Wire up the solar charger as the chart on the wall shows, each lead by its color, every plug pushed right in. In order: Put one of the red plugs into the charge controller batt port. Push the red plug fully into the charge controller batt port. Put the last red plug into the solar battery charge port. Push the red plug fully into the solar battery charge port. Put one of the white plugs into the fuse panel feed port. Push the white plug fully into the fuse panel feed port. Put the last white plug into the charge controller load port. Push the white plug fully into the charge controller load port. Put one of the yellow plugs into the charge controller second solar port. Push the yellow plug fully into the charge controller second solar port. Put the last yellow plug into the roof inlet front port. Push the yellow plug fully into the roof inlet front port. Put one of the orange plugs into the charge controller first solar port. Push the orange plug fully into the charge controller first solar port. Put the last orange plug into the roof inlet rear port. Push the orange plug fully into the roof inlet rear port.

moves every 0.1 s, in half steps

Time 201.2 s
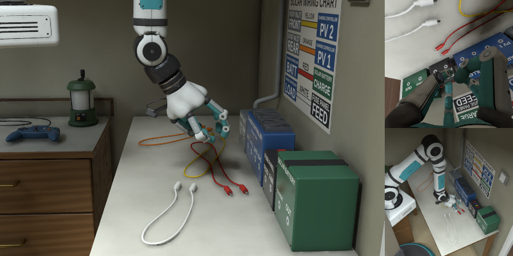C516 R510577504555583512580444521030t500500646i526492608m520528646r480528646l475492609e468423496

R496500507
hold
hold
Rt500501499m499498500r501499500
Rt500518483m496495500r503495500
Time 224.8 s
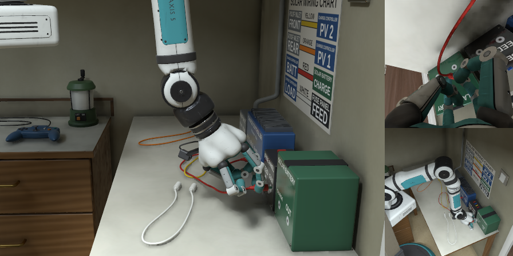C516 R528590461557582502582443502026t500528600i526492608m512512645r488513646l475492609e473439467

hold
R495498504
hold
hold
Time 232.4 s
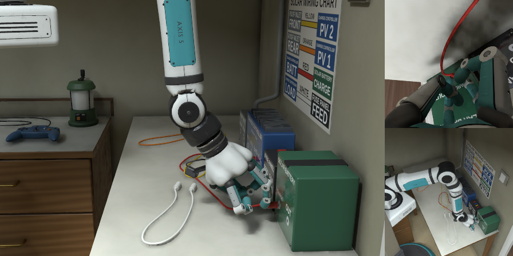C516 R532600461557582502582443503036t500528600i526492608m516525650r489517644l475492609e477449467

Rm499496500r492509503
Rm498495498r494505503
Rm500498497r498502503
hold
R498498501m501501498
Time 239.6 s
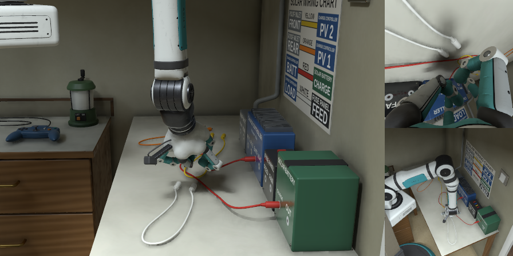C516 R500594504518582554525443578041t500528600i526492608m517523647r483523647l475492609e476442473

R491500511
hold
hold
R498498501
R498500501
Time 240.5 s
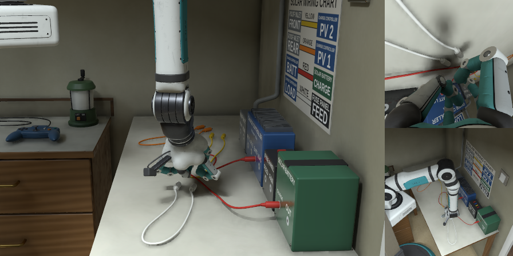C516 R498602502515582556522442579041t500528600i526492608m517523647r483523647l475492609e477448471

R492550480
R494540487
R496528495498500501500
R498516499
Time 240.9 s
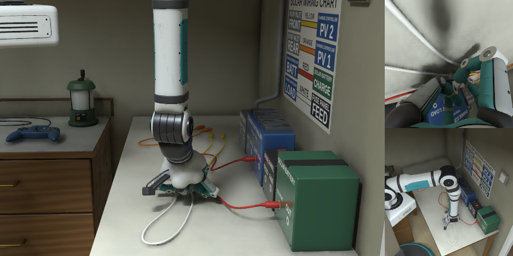C516 R498610499515582556521442579040t500528600i526492608m517523647r483523647l475492609e479457467

R498506501
hold
hold
Rm494493500r505493500
hold
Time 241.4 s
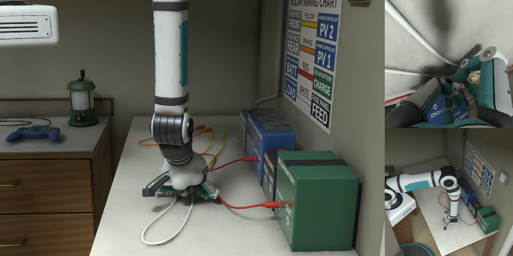C516 R498610499515582555521443579036t500528600i526492608m515520648r485520647l475492609e479458467

Rm495493499r505493500
Rm496495499r504495499
Rm495493497r506493498
Rm493492496r508492496
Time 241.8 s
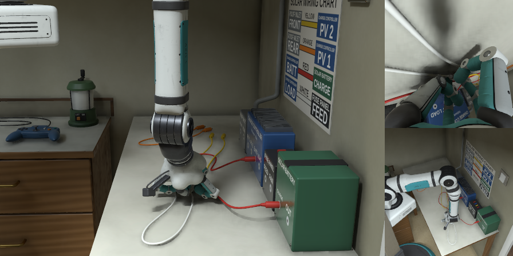C516 R498610499515582556521443579030t500528600i526492608m513515648r487516648l475492609e479458468

Rm491491495r510491495
Rm489492494r511491493
Rm488494494r511493493
Rm487496493r512496494
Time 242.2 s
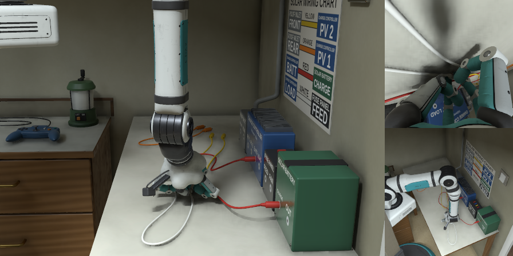C516 R498610499515582556521442579026t500528600i526492608m512513647r488513647l475492609e479457467

hold
hold
R498494499
R498486499
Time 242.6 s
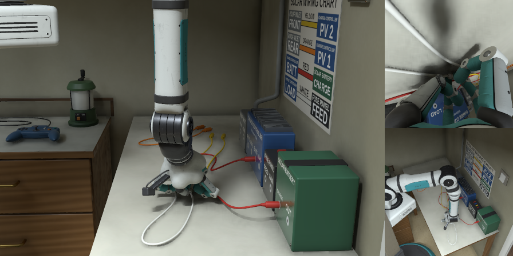C516 R498609499515582555521443579026t500528600i526492608m512512645r488513646l475492609e479457467

R502468499500504500500
R504452499500510500500
R510442499500520500500
R516438497500532500500
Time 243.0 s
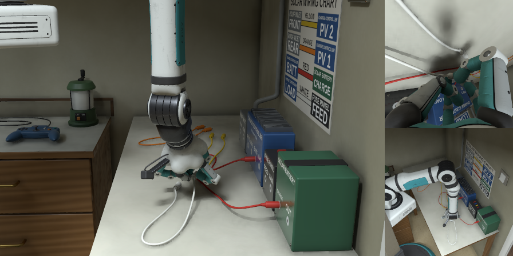C516 R500599499521582553530443576025t500528600i526492608m512512645r488513646l475492609e477448468

R524442497500544500500
R528450496500554500500
R532462496500560500500
R535474498499562498500
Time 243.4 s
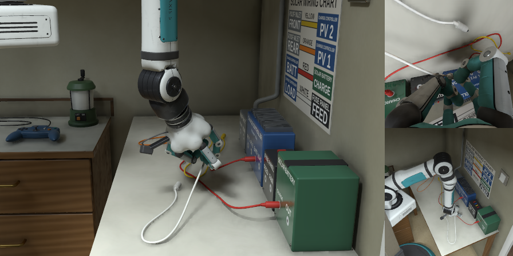C516 R507590498540582541558443558025t500528600i526492608m512512645r488513646l475492609e474437473

R537484497499564498500
R537492499499564498500
R544500499500564500500
R546504499500560500500
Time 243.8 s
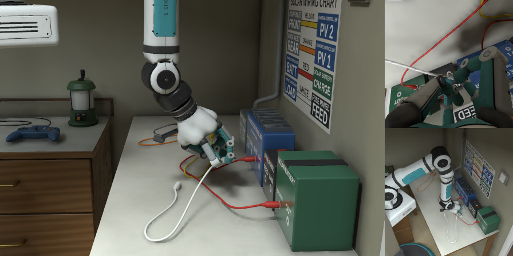C516 R517589497554582518578443526025t500528600i526492608m512512645r488513646l475492609e475436484

R546506501499550498500
R544506501499540498500
R535504500500528500500
R525502501500516500500
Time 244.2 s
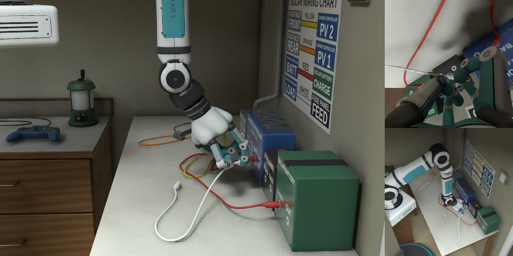C516 R526590497557582504582443504025t500528600i526492608m512512645r488513646l475492609e477438494

R513500500500508500500
hold
hold
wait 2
R499498496
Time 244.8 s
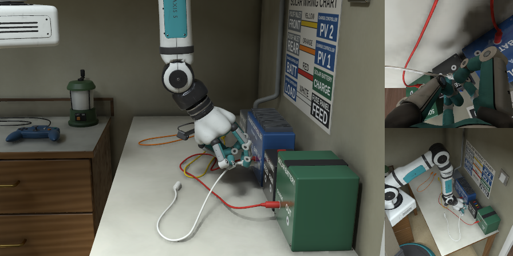C516 R527590497557582502582443503025t500528600i526492608m512512645r488513646l475492609e477438495

R501500496498500499500
hold
R500498500500500500500
hold
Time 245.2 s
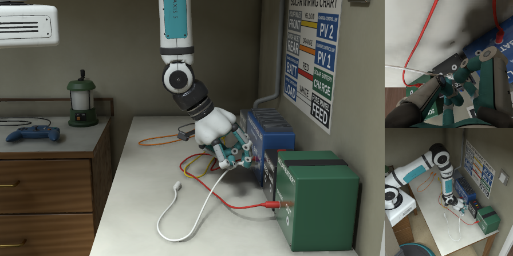C516 R527590496557582502582443503025t500528600i526492608m512512645r488513646l475492609e477438495

R498498499
hold
R498506499500502500500
R500518500500504500500
R505530503500506500500
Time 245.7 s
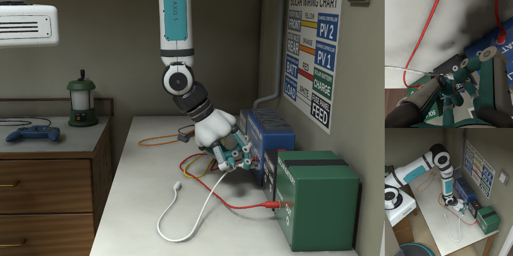C516 R527592496557582501582443502025t500528600i526492608m512512645r488513646l475492609e478440495

R507542502500510500500
R511538503500510500500
R515522502
R519508501
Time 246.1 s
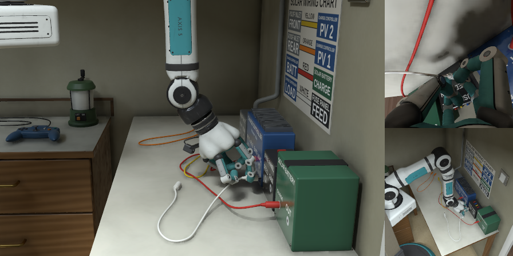C516 R530600497557582498582443497025t500528600i526492608m512512645r488513646l475492609e480448498

R516502499
R515498500
R515494500
R515494500
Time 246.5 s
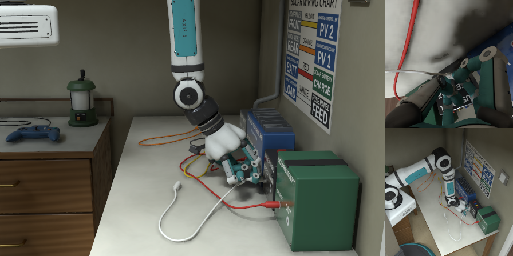C516 R533600497557582498582443497023t500528600i526492608m511509644r488510645l475492609e481448498

R513496500
hold
R502498499501500498500
R498498499
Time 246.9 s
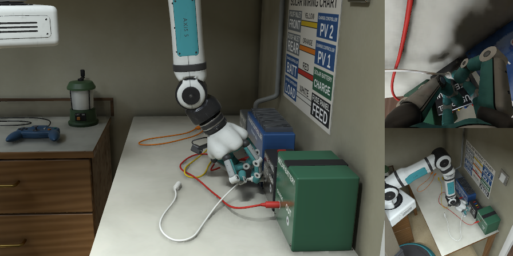C516 R534600497557582498582443497022t500528600i526492608m511508643r488508644l475492609e481448498

R493500498
R493500498
hold
hold
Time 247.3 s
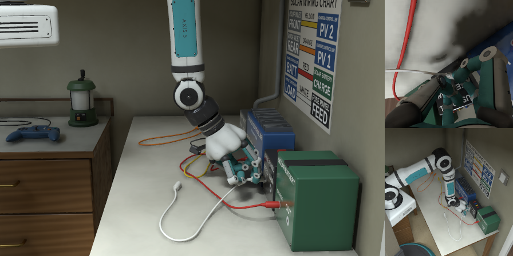C516 R533600497558582498582442497023t500528600i526492608m511509644r488510645l475492609e481449497

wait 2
R485496498
R473494500
R477496499
R491496498
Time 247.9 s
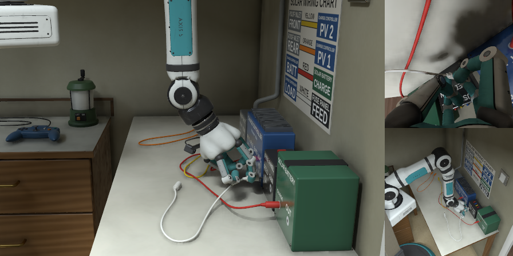C516 R530600497557582498582442497025t500528600i526492608m512511645r488512646l475492609e480448497

R498498499
hold
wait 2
R498498499500494500500
R499498496500488500500
